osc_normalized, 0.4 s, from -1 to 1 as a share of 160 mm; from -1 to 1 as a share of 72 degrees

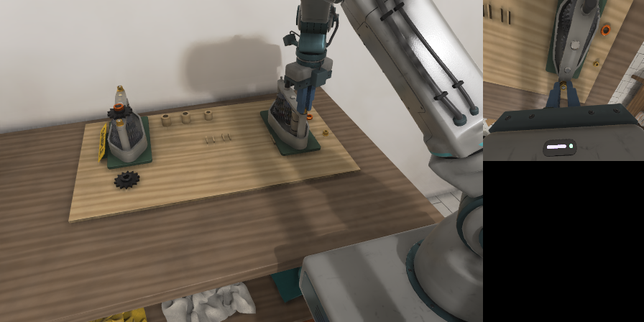R 569 46 145, 0 0 -100, 31 -95 0, 12. Base. Camera -132 403 613, 74 -20 -64, -27 -96 -1

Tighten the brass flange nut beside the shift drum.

[0.000, 0.000, 0.000, 0.000, 0.002, -0.001, 0.52, 0.000, 0.000, 0.000]
